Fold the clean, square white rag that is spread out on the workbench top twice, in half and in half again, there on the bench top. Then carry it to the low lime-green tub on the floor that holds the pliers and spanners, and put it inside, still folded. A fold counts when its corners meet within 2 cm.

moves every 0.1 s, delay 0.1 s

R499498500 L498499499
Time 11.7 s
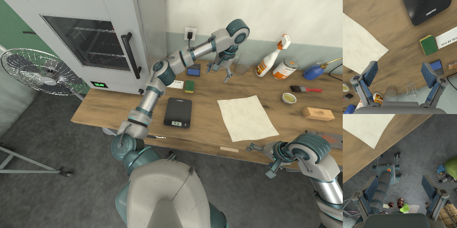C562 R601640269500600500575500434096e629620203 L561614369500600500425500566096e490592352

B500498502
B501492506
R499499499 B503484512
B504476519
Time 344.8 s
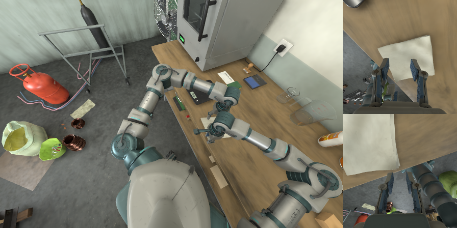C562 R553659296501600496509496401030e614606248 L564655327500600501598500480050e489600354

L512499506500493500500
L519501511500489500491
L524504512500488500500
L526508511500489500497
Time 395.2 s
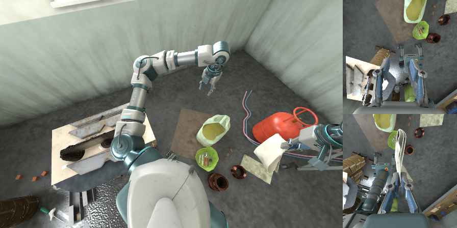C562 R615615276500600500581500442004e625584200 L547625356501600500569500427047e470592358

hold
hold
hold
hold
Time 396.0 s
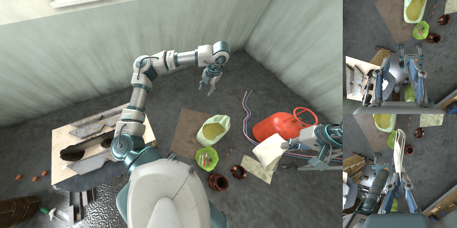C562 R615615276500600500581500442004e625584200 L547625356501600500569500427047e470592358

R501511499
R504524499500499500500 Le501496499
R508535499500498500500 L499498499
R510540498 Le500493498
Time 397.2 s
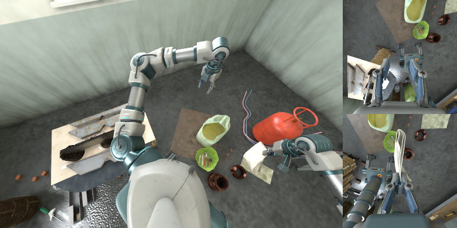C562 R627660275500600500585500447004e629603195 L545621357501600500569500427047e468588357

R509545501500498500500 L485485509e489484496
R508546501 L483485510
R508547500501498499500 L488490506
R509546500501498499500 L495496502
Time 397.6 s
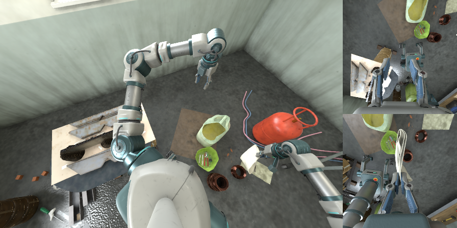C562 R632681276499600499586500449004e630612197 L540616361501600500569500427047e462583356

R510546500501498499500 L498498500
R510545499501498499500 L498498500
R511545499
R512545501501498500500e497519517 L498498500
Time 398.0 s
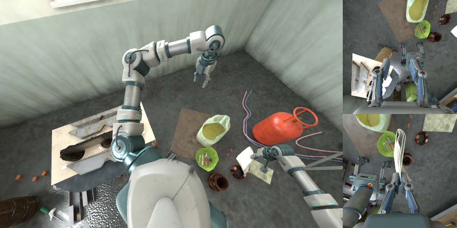C562 R636703275500600500587500451004e630621200 L538615361501600500569500427047e461583356

R511545502 L498498501
R511543502500498499500
R510540500 L499498500
R508534500501499499500 L499498500
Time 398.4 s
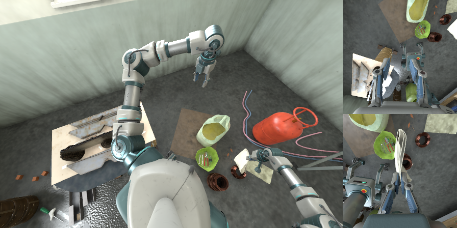C562 R642724276499600499589500454004e628630207 L538615362501600500569500427047e461583356

R507527499501499499500
R506519499
R503509500 L498498500
hold
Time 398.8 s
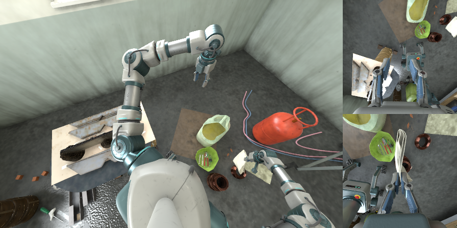C562 R646737275500600500589500455004e625638211 L538615362501600500569500427047e461583356

L498499499
hold
hold
hold
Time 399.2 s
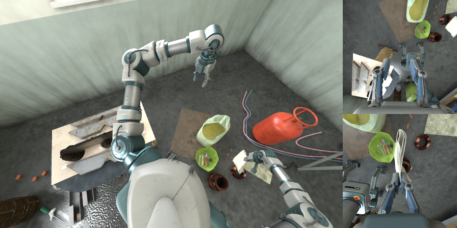C562 R646738275500600500589500455004e625638212 L538615362501600500569500427047e461583356

R500498500
L498499500
hold
R499498500
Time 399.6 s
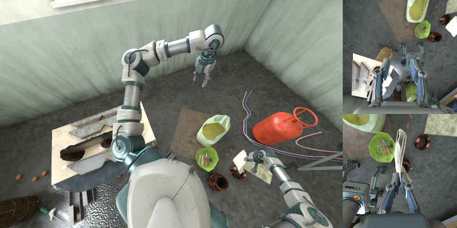C562 R646738276500600500589500455004e625639212 L538615362501600500569500427047e461583356

hold
hold
hold
hold
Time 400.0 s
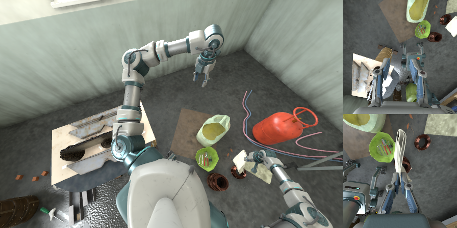C562 R646738276500600500589500455004e625639212 L538615362501600500569500427047e461583356

R499499499
R498503498e499506502 L499502499e504507502
R497508498e499512500 L499507499e504514503
R498512498e500517500 L499512500e505519504
R499515499e501520500 L499514500e505523504
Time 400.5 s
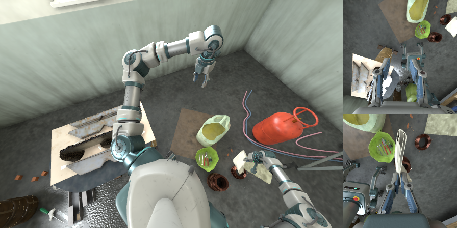C562 R645739275500600500589500455004e625640211 L538615362501600500569500427047e461585357

R499517499e502523500 L499518500e505526505
R499520499e501526501 L499521499e505528505
R499523499500499501500e500528503 L499524499499500501500e505529506
R499522499e501526503 L499522499e505527505
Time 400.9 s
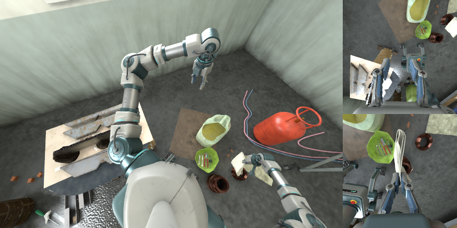C562 R642740271500600500589500455004e622641206 L534616358501600500569500428047e458588355

R498520500500500500500e502524502 L499520500e504526505
R499518500e503523501 L499519500e504525505
R499518499e503524501 L499520499e504526505
R499519499e503524501 L499519499e505526505
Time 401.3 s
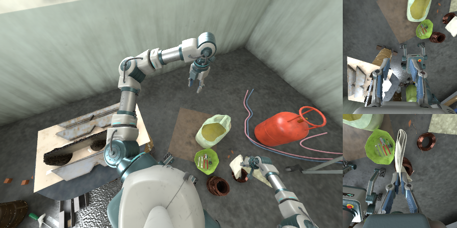C562 R637741266499600499589500455004e619642201 L530617354500600499569500428047e455590353

R499520499e503524502 L499520500e505527506
R499519499e503524501 L499519500e505526506
R499517499e503523501 L499518499e505524505
R499517499e503522501 L499517499e505524505
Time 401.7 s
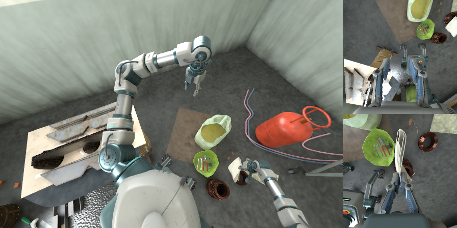C562 R632741260499600499589500455004e616643194 L525617348500600499569500428047e451592349

R499517499500500500500e503522502 L499517499e505524506
R499517499e503522502 L499518500e505524506
R499517499e503523502 L499518500e505524506
R499516499e504522501 L499516499e506523506
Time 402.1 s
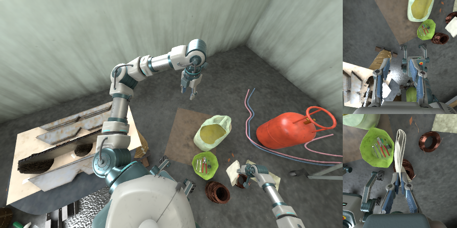C562 R627740254499600499589500455004e612643188 L520616342500600499569500428047e447593346

R499518500500500500500e504523502 L499518499e506524506
R499518500e504524502 L499518500e505525506
R499519499e504524501 L499519500e505525506
R499519499e504525501 L499520499e505524506
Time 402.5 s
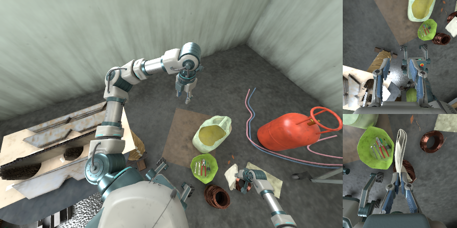C562 R620738247499600499589500455004e607642180 L514615335500600499569500428047e441593341

R500519500e504525501 L499520499e504523506
R499518500e504525501 L499519499e504522506
R499517500e504525501 L499518499e504522506
R500518500e504525501 L499518499e504522506
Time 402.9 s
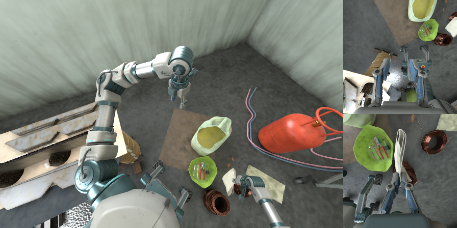C562 R613736238499600499589500455004e602640170 L506612327500600500569500428047e434591335

R500519500e504526501 L499518500e504522506
R499519500e504526501 L499519500e504523506
R500519499e503526501 L498520499e503523506
R500516500e503525500 L498517498e503521506
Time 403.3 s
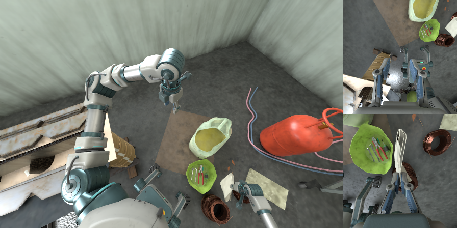C562 R605732229499600499589500455004e596638160 L498608318500600500569500428047e427588329

R500515501e503524500 L498515498e504520506
R500513501e504523500 L499513499e505520506
R501509501501500499500e504520499 L499510499500500500500e505517505
R501505501e502516500 L498506499e503512503
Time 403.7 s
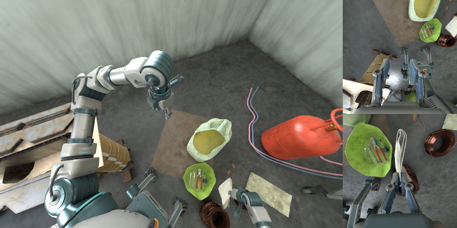C562 R597727221499600499589500455004e590635150 L490603308500600499569500428047e420583323

R501501501e500510502 L498501499501500499500e502506502
R500499500e499505503 L498498498
hold
hold
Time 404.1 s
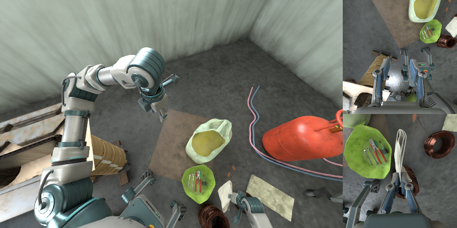C562 R595722218500600500589500455004e587633145 L487599305501600501569500428047e417580320

hold
L499500500
hold
hold
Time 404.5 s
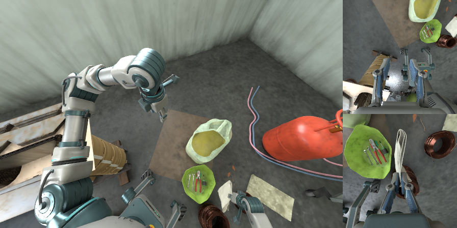C562 R595723218500600500589500455004e587633145 L487599305501600501569500428047e417581320

hold
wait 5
R498508501
R497519502
R497526502500499499500
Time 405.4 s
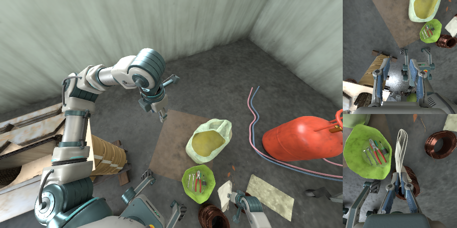C562 R595726218500600500589500455004e587634146 L487599305501600500569500427047e417581320

R498527502
R496527502
R493526502500499500500
R489524505500498499500
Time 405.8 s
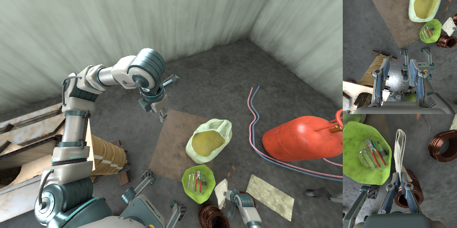C562 R593739219500600500590500456004e585641151 L487599305501600500569500427047e417581320

R484521508500498497500
R478515511499499497500
R475509510499499497500
R474508510499499497500
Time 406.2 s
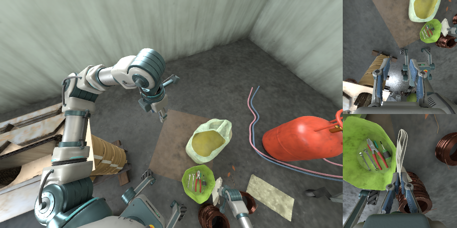C562 R585748223503600498591496458004e581647157 L487599305501600500569500428047e417581320

R473509510499499497500
R474511510498499496500
R476512510498499496500
R478513510499499497500
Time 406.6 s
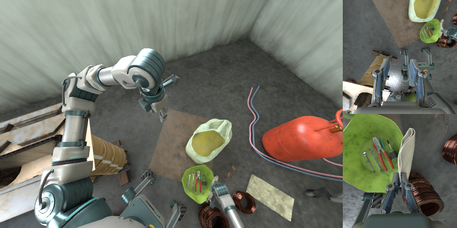C562 R574753228508600496591491459004e578652162 L487599305501600500569500427047e417581320

R479514510499499497500
R480517509499500496500
R481520507499500496500
R482521507499499497500
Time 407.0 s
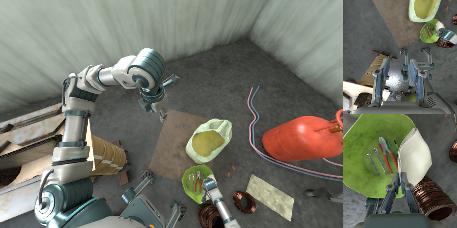C562 R565761232513599494590485460004e571659170 L487599305501600500569500427047e417581320

R482522507499499498500
R483522506499500498500
R483521506500500497500
R484522506500500497500
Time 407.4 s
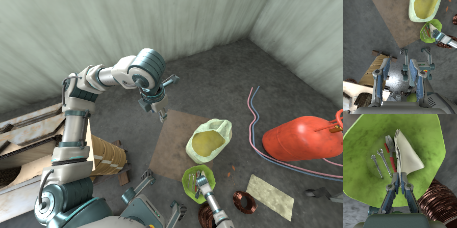C562 R558771235517598492590482461004e563665178 L487599305501600500569500427047e417581320

R484524505499500498500
R485523507
R485523507
R486523507
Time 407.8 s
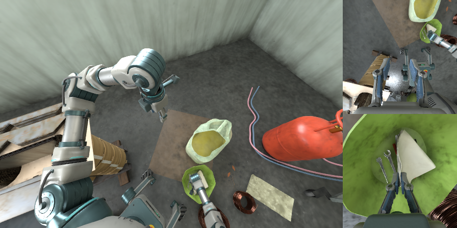C562 R551783238519598491590479461004e551671186 L487599305501600500569500427047e417581320

R486522506
R488517504
R492510503e446498532
R495503500500500499500e457495526
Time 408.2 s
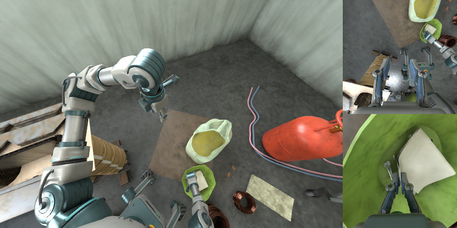C562 R546793241519598491590479461004e533674197 L487599305501600500569500428047e417581320

Re480497512
hold
hold
hold
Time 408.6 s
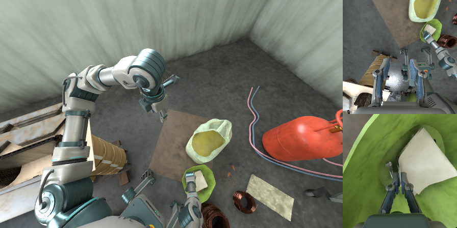C562 R545794241520598491590478461004e522672204 L487600305501600500569500427047e418581320

hold
R500496497e492498505
R499496496e487497508 B501501501
R499496496e491498505 B502501502
R499497496e498500500 B502501502
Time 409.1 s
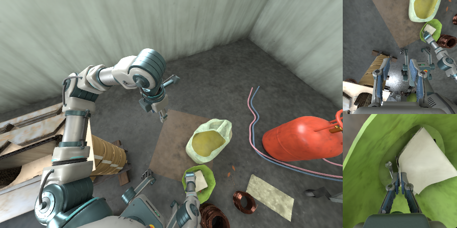C562 R545794240519598491590479461004e518672207 L487599305501600500569500427047e418581320

Re502501498
R500496498
hold
hold
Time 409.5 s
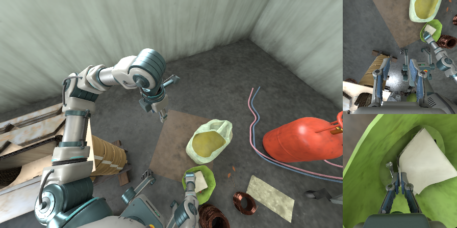C562 R546794239520598491589478461004e517671207 L487600305501600500569499428047e418581320

hold
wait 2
R500497499
R501497500
R502497501501500501500
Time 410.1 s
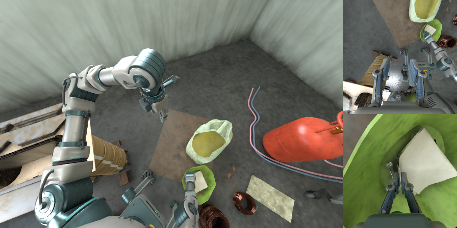C562 R546794240520598491589478461004e517671207 L487600305501600500569500427047e418581320

R502496501501500502500e524505486
R502495500501500502500e533506480
R503493498e532505480
R502492496501500502500
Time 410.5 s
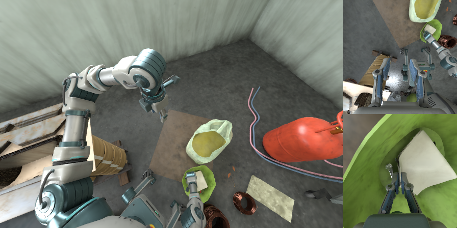C562 R547794241518598492590480461004e527673201 L487600305501600500569499427047e418581320

R501491496
R500492495501500501500
R499494496
hold
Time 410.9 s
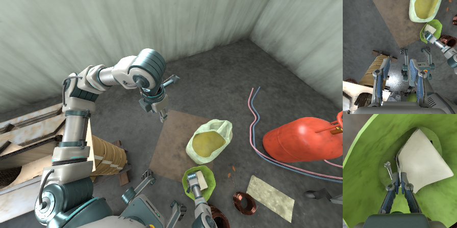C562 R547791239517598493590482460004e538674194 L487600305501600500569500427047e418581320

hold
hold
R500497498
R500497494 B502501502
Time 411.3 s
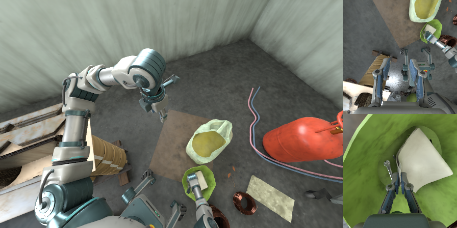C562 R547791239516598493590482460004e539674193 L487600305501600500569500427047e418581320

R500498490500501500500 B506502505
R499498485500502500500 B509503508
R499498482500502500500 B510503510
R499498480500502500500 B512504510
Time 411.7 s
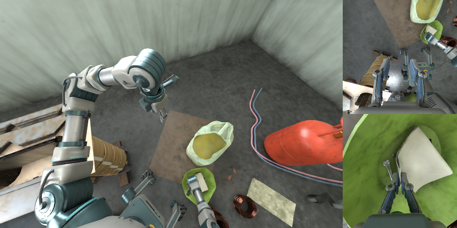C562 R547791234516598493589482458004e542674188 L487600305501600500569500428047e418581319

R499498480500502501500 B512504510
R499499481500502501500 B511504510
R499498484500502500500 B510503509
R499498489 B507502507
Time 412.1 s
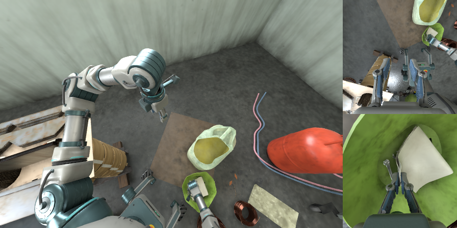C562 R547791226516598492588483456004e547674180 L487600305501600500569499428047e418581319

R499499494 B504501504
hold
R500498499
hold
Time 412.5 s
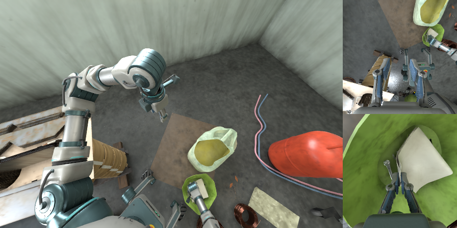C562 R546791223516598492588482455004e549674178 L487600305501600500569499427047e418581320

R500498500
hold
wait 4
R499500500
R498502501501500501500
